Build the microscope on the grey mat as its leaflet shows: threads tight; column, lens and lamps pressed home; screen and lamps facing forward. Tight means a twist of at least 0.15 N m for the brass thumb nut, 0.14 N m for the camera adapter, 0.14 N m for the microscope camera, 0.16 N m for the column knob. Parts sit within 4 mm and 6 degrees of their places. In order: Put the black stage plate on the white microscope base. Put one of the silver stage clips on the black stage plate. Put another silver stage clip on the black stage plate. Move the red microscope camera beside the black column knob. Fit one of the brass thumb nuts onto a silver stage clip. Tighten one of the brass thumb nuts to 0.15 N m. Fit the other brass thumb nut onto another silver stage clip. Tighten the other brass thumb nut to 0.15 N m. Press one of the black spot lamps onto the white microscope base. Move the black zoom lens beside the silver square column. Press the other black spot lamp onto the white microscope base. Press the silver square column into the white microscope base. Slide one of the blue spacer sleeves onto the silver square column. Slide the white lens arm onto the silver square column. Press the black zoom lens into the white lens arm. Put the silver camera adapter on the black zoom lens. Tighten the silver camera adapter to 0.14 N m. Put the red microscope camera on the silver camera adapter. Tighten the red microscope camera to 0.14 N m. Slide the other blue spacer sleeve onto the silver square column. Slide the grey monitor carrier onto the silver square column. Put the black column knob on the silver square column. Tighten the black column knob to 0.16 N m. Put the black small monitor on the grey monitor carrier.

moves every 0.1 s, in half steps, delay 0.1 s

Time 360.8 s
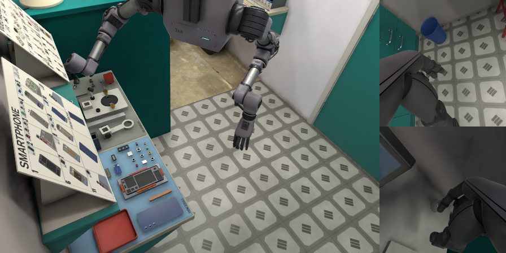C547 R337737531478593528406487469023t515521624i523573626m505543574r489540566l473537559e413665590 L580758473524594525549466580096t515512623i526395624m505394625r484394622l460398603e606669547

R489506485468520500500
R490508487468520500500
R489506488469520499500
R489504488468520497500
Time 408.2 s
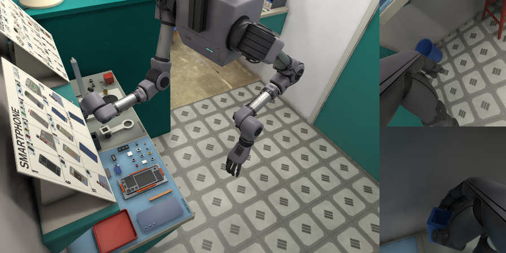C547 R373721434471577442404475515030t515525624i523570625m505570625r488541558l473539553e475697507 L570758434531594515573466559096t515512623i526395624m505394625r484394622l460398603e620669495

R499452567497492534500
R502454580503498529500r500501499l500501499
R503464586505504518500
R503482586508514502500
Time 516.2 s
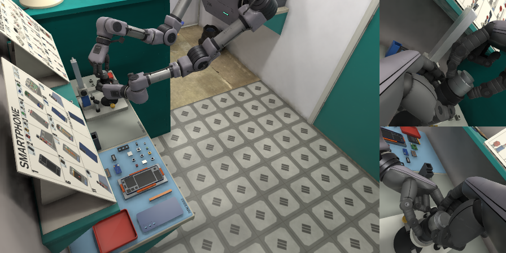C547 R406702520499600498451497413030t515525624i522569626m505569625r488542557l472539552e485682578 L407712519454523586588502547037t515479624i523426625m505426625r488457556l472460551e520673517

R502502499500540500500i500501500m500501500r500499501 Li500513497m499516494
R501502502503462501500t500499500 Li500513497m499516494
R499502503504420502500t500499500i500501500m500501500 Li500513498m499516495
R501500502501410502500t500498500i500502500m500501500 Li500512498m499516495
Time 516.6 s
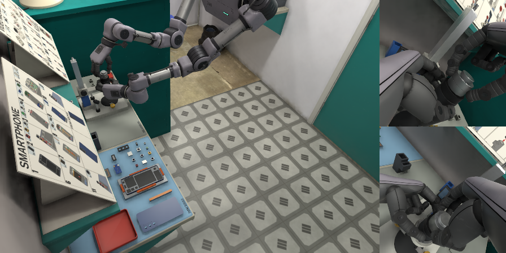C547 R406702521498600499445498417033t515523624i523571626m505571626r488541558l473539553e483682579 L407712519454523586588502547037t515479624i523426625m505427625r488457556l472460551e520673517

R500500500500408500500t500495500i501505500m500505500r500500501l500499501 Li500512498m499516495
R498498501500406500500m500505500r500499504l500499503 Li500513497m499516494
R498498501500408500500r500499506l500499504 Li500513497m499516494
R498498501500410500500t500501500i500498500m500499500r500499507l500499505 Li500513497m499516494
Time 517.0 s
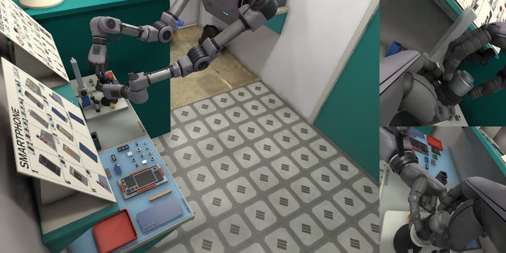C547 R406702521498600499511499401042t515519624i523576626m505576625r489540560l473538555e468673581 L407712519454523586588502547037t515479624i523426625m505426625r488457556l472460551e521674517

R498498501500416500500t500506500i499494500m500495500 Li500512498m499516495
R500498500501426502500 Li500512498m499516495
R500498500501440502500i499494500m500495500 Li500512498m499516495
R500498500502484499500t500504500i499493500m500495500 Li500513498m499516495
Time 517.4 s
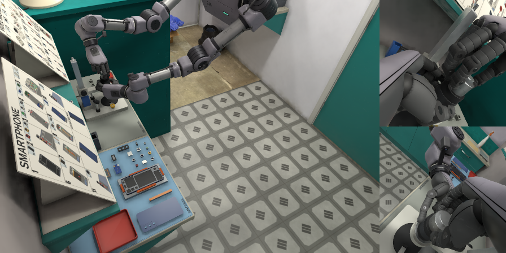C547 R406702521498600498565500424033t515523624i523571626m505572625r489540566l473537559e457654576 L407712519454523586588502547037t515479624i523426625m505426625r488457556l472460551e521673517

R500498500499534498500t500499500i500496500m500495500 Li500513497m499516494
R503502501499564498500t501503499i500496499m500499499 Li500512497m499516494
R501502502499578498500t501509498i500495498m500498498r500501498l500501498 Li500513497m499516495
R500502500499588498500t502514497i500493498m500496498r500500497l500500497 Li500513498m499516495
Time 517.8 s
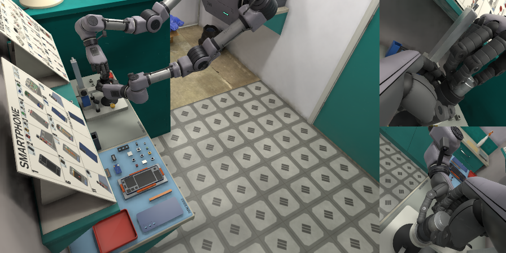C547 R406702520499600499543499410032t514523624i522569626m505570625r489540566l473537559e464668581 L407712519454523586588502547037t515479624i523426625m505427625r488457556l472460551e520673517

R503502501497592499500 Li500512498m499516495
R502500499498590501500i499492498m500494498r500500497l500500498 Lt503470491i500513498m499516495
R502500499499590498500r500500497l500500498 Li500513497m499516494
R500500500499590498500t501508499i500494499m500496499r500500498 Li500513497m499516494
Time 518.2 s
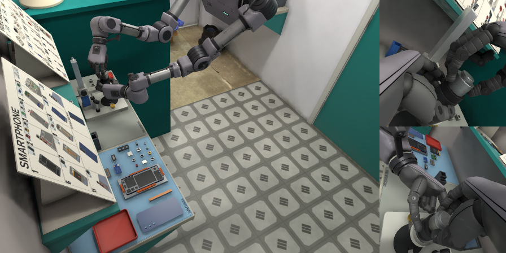C547 R406702520499600498476498403030t514525624i522569626m505570625r489540562l473538556e479680580 L407712519454523586588502547037t515479624i523426626m505426625r488457556l472460551e520673517

R500500500500592500500t500502500i500498500m500499500r500500501l500500501 Li500513497m499516494
R502500499500574500500t500499500i500501500m500501500r500500502 Li500512497
R500500500501508502500m500501500 Li500513497
R499502503502442503500t500499500i500501500m500501500 Li500513498m499516495
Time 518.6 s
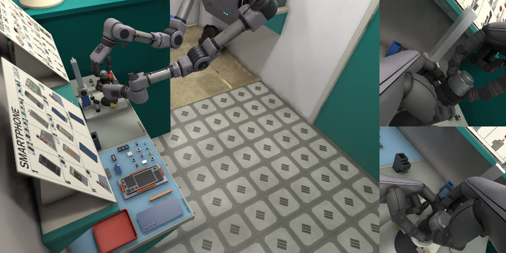C547 R407702520499600498428498430032t514524624i523570626m505571625r489540562l473538556e488682576 L407712519454523586588502547037t515479624i523426625m505426625r488457556l472460551e520673517

R499500503502414503500t500499500i500501500m500501500 Li500513498m499516495
R500500500503406501500t500497500i500503500m500504500 Li500513498m499516495
R500500500502408499500t500496500i501506499m500505500r500500501l500500501 Li500513497m499516495
R498498501500406500500t501496500i500505499m500503500r500500502l500500502 Li500513497m499516495
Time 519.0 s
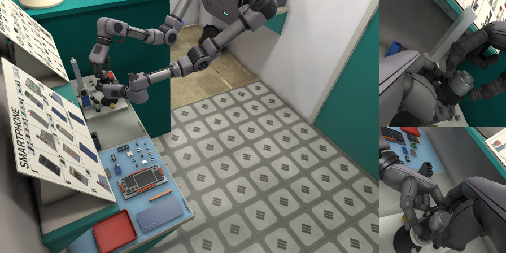C547 R406702520498600499482499402037t514522624i523573626m505574625r489540563l473538557e474678581 L407712519454523586588502547037t515478624i523426626m505426625r488457556l472460551e521673517

R498498501500406500500i500502500r500500503l500500502 Li500513497m499516494
R500498500500410500500t501503500i500497500m500498500l500500502 Li500513497m499516494
R498498501500418500500t500505500i500495500m500495500 Li500513497m499516494
R500498500500430500500i500495500 Li500513498m499516495
